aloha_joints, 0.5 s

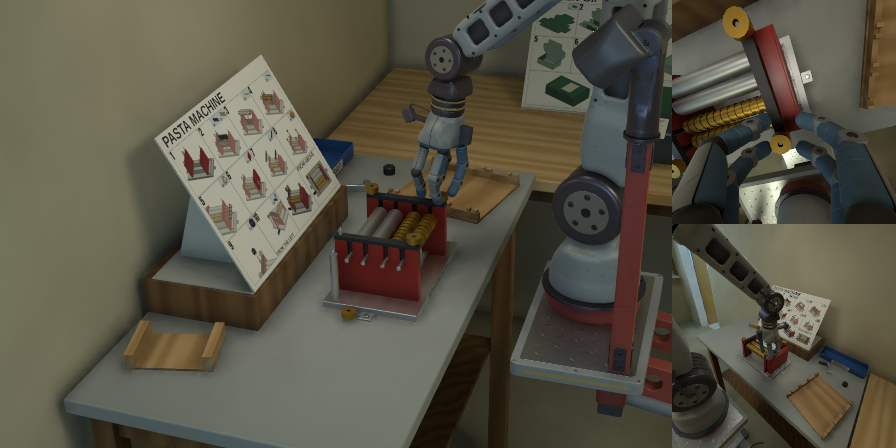R joints 13 -10 141 7 44 89, 606 -47 139, 10 7 -99, -29 -95 -10, 26, tips 18 -21 147, 18 21 147, -18 22 146, -18 -23 147. Torso joints 302. Base. Camera 144 1614 976, 33 -82 -46, -94 -35 -5
[0.235, -0.173, 2.467, 0.131, 0.768, 1.549, 0.21, 0.018, -0.021, 0.147, 0.018, 0.021, 0.147, -0.018, 0.022, 0.146, -0.018, -0.023, 0.147, 0.302, 0.000, 0.000, 0.000]

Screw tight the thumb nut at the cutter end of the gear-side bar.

[0.310, -0.191, 2.489, 0.282, 0.765, 0.985, 0.21, 0.018, -0.021, 0.146, 0.018, 0.021, 0.146, -0.018, 0.022, 0.146, -0.018, -0.021, 0.147, 0.302, 0.000, 0.000, 0.000]
